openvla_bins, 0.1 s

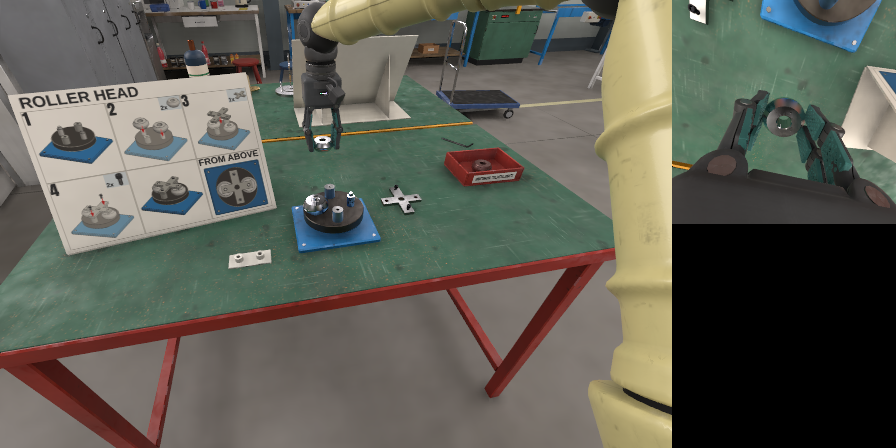R -33 -205 761, 0 77 64, -98 13 -16, 49. Camera 1264, 0 -77 -64

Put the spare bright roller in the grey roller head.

135 140 112 128 128 128 89
